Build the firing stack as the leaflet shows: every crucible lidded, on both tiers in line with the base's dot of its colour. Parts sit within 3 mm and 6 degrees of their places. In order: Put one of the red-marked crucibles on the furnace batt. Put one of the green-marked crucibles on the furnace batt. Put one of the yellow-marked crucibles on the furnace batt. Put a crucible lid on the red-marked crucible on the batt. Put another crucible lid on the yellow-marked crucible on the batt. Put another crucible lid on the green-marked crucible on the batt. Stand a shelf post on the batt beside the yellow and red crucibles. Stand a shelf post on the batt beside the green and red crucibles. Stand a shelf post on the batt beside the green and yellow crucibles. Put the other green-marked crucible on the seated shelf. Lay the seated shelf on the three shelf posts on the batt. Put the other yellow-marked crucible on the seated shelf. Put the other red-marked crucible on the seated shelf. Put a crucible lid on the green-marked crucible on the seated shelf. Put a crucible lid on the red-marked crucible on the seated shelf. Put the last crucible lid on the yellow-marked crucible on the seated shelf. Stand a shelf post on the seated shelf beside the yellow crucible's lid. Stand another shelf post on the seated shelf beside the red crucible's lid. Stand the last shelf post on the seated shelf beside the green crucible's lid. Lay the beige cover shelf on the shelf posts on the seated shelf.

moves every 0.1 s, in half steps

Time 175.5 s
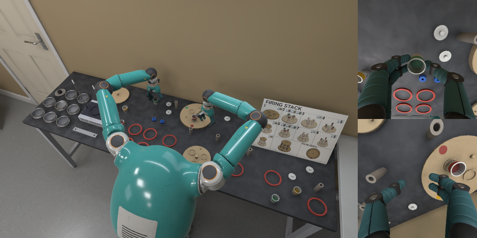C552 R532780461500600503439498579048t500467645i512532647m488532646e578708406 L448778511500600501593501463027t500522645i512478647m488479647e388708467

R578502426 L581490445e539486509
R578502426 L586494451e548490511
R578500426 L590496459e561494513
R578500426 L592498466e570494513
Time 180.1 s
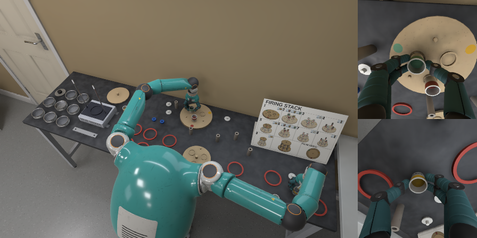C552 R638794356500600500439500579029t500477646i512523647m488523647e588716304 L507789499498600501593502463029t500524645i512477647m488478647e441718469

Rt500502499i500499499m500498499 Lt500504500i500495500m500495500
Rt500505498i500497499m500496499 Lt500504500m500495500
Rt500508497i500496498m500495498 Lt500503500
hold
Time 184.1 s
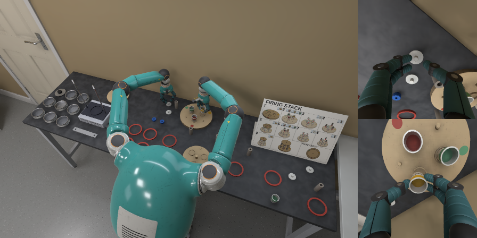C552 R526784492501600501447500585026t500478645i512521647m488522647e556717424 L467789521504600501599495514022t500520645i512481647m488481647e409715473

R496508505
hold
hold
R501510498500502503500 L500508500t500496500i500504500m500504500
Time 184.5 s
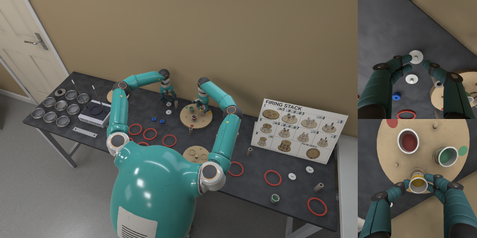C552 R526785493501600502447499585026t500478645i512521647m488522647e555718424 L467789521505600501599495514022t500520645i512481647m488481647e409715473

R503520497 L500516500t500498499i500502499m500502499
R504520498502500501500 L500524500t500495498i500505498m500505498
R503516500 L500526500t500500501i500501500m500501500
R501512498 L498518499t500498500i500502500m500502500
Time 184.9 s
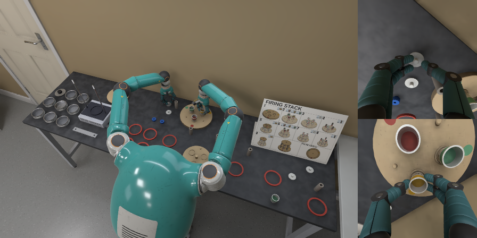C552 R526789492499600502447498585026t500478645i512521647m488522647e557720424 L467794521505600501599495514015t500516644i512485646m488485645e409718473

R498510499 Lt500495498i500504499m500504499
R500506500 L500500500t500499500i500499500m500499500
Lt500498500i500501500m500501500
Lt500503501i500499501m500498501
Lt500498500i500502500m500502500
Rt500505499i500496499m500495499 Lt500498501i500502501m500502501
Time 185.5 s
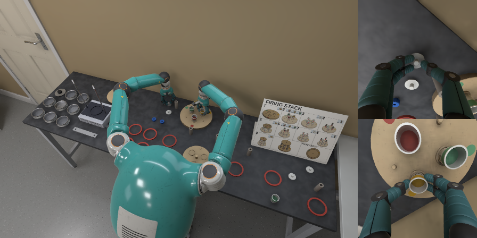C552 R526790492499600502447498585026t500479645i512521646m488522647e557721424 L467794521504600501599495514012t500515644i512486646m488486646e409718473

R500502500t500502500i500499500m500498500 L500502500i500504501m500503501
R500504500t500499500i500501500m500501500 Lt500497501i500504501m500504501
Rt500498500i500502500m500502500 L500502500t500496500i500505500m500505500
Rt500497500i500504500m500503500 Lt500498500i500506500m500506500
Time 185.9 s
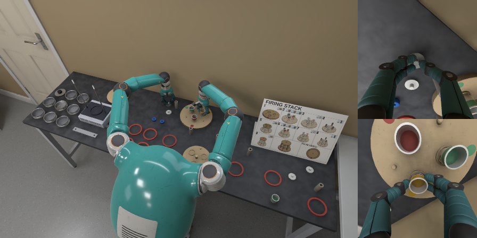C552 R526791492499600502447498585029t500477645i512522647m488523647e557721424 L467795521505600501599495514004t500512646i512490647m488490647e409718473

Rt500496500i500505500m500504500 Lt500501500i500506500m500506500
Rt500495500i500505500m500504500 Lt500497499i500502499m500502499
Ri500503500 Li500500499
Lt500494499i500501499m500501499
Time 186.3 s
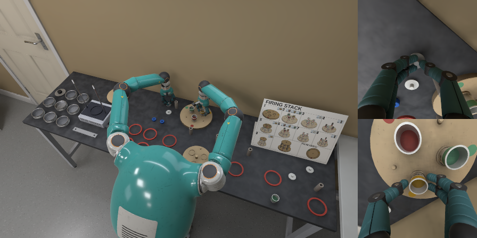C552 R526791492499600502447498585038t500472645i512528647m488527647e557721424 L467795521504600501599495514002t500512646i512493647m488492647e409718473

hold
hold
hold
R500474500 L500480500
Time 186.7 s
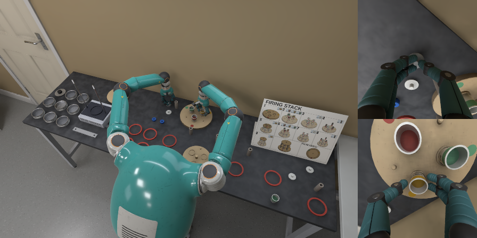C552 R526791492499600502447498585040t500471645i512528647m488528647e557721424 L467794521505600501599495514001t500510646i512492647m488492647e409718473

R503450497t500504500i500496500m500495500 L501458496
R524450476t500505500i500495500m500494500 L506442479
R549466452i500495500 L512440456
R567480436497500500500t500505500i500495500m500494500e576468448 L521444432e479454485
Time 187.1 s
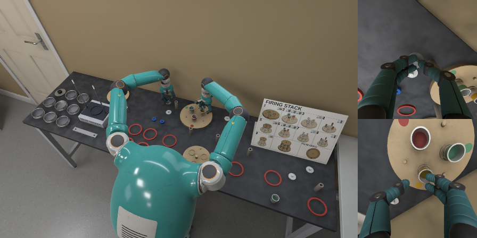C552 R531781487500600503447498585031t500476645i512524647m488523647e564716419 L468784516505600501599495514001t500510646i512492647m488491647e407712472

R573494428t500501500i500499500m500499500e576474441 L528456417e486456486
R575500427t500502499i500498499m500498499e576484435 L536468411e496466489
R575500427t500502500i500497500m500498500 L546474414e509472492
R576500428498500499500t500502500i500498500m500497500 L560480423e529478495
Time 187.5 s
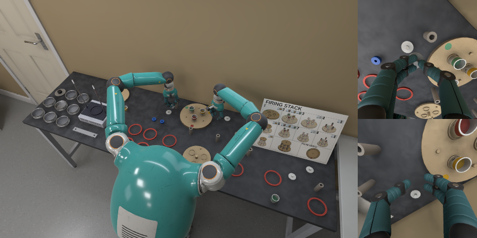C552 R547780471499600502447498585025t500478645i512521646m488520646e581711404 L476776497504600501599495514001t500510646i512492647m488491647e405704469

R578502426i500499500m500498500 L572486430e550486499
R578502426496500499500i500499500m500499500 L582492443e567492500
R575500427m500501500 L589496456e579494497
R575500427 L592502469
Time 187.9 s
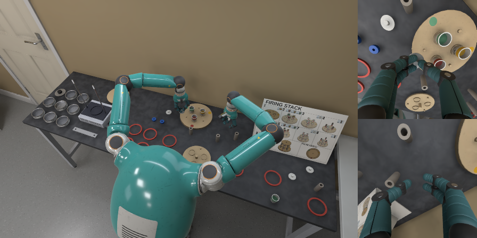C552 R564780454500600500447500585022t500479645i512519646m488519647e593710387 L493774484504600501599496514001t500510646i512492647m488491647e419701469

R575500427 L590508478
R576498428498500499500 L574516485
R576500428 L552520490
R575500427 L527512496
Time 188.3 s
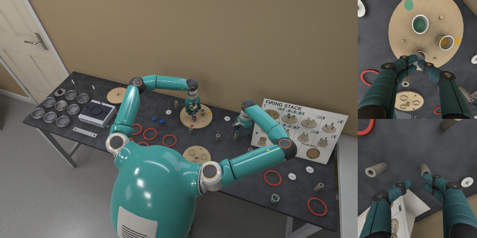C552 R581780438501600500447500585023t500479645i512519646m488519647e600711367 L509777481504600501599496514001t500510646i512492647m488491647e435705467

R575500427497500500500 L508504499
R575500427
R575500427498500499500
R575500427
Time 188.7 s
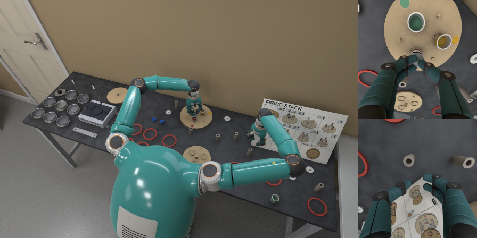C552 R597780422501600499447501585023t500479645i512519646m488519647e602712349 L511777480504600501599496514001t500510646i512492647m488491647e436705467

R575500427497500497500
R578500426
R576500428
R575502427
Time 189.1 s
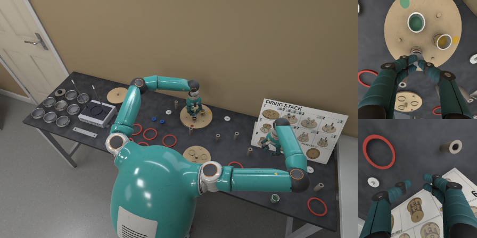C552 R614780405501600498447503585023t500479645i512519646m488519647e600712334 L510777480504600501599496514001t500510646i512492647m488491647e436705467

R575506427498500499500
R575510427e490506458
R573514428498500499500
R570522433498500499500
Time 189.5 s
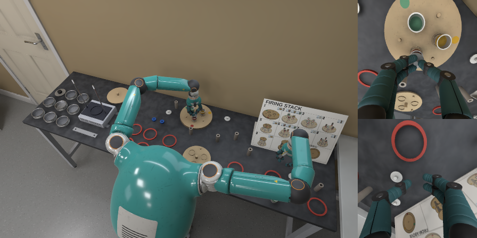C552 R630782389502600497447503585023t500479645i512519646m488519647e598712324 L510777480504600501599496514001t500510646i512492647m488491647e436705467

R564530436
R549532452
R532534470
R517522485
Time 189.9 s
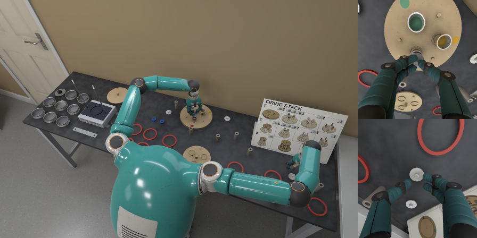C552 R641789378502600496447504585023t500479645i512519646m488519647e597712322 L510777480504600501599496514001t500510646i512492647m488491647e436705467

R505508497498500499500
hold
hold
R496506499t500503500i500496500m500496500 L502510501500500497500
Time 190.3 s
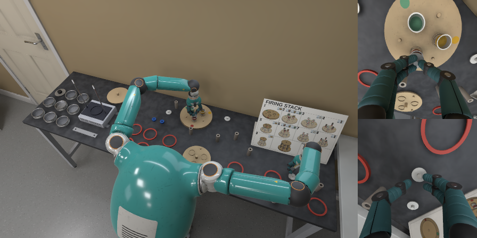C552 R642790378502600496447505585023t500479645i512519646m488519647e597712323 L510777480504600501599496514001t500510646i512492647m488491647e436705467

R494516498t500504500 L502518501501500496500
R496524499t500499500i500499500m500499500 L502518501
R497526500t500502500i500499500m500498500 L503512500501500498500
R500518500i500499500 L500512500
